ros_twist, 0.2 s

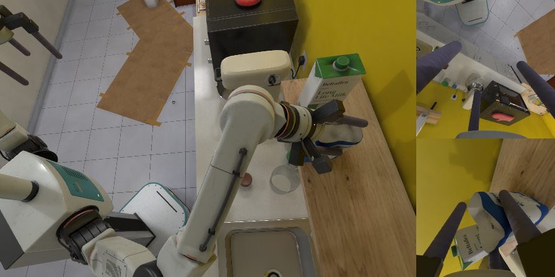R 719 -603 1556, 62 -58 -53, -79 -44 -43, 72. L 372 135 1603, 0 0 -100, 0 100 0, 116. Camera 422 -564 2013, 20 35 -91, 67 -73 -13

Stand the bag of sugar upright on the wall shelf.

right_twist: {linear: {x: 0.065, y: -0.071, z: -0.043}, angular: {x: -0.01, y: -0.01, z: -0.06}}
right_gripper: {position: 0.066}
left_twist: {linear: {x: 0.001, y: -0.001, z: 0.000}, angular: {x: 0.00, y: 0.00, z: 0.00}}
left_gripper: {position: 0.116}
